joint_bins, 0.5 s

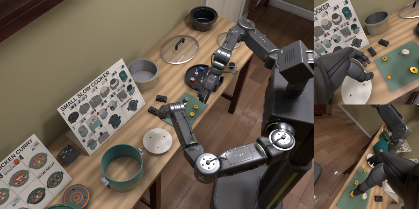R joints 90 52 -78 132 91 -63 11, 385 -58 201, 0 0 -100, 34 94 0, 81, tips 13 -10 103, 18 89 104, 3 90 105, -11 90 102, -24 88 86. L joints 89 39 -89 98 82 -58 47, 551 67 133, -24 -23 -94, -93 35 15, 26, tips 12 -21 104, 20 -59 106, 5 -59 105, -9 -34 56, -18 -33 50. Torso joints 730. Base. Camera 364 935 1399, 17 -58 -80, -96 -27 0

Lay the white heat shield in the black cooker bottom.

127 130 128 128 129 129 126 255 128 128 128 128 128 128 128 128 128 128 128 128 128 128 128 128 126 128 127 128 127 129 81 128 128 128 128 128 128 128 128 128 128 128 128 128 128 128 128 135 170 146
